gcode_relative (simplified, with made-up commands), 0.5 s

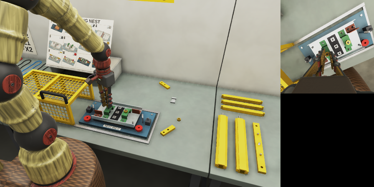R 409 -79 920, 1 0 -100, -48 -88 0, 16. Camera -364 -461 1603, 77 22 -60, 25 -97 -2

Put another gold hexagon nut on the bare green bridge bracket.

G91 G1 X-0.2 Y0.2 Z-14.7 A0.0 B0.0 C0.0 S9.0
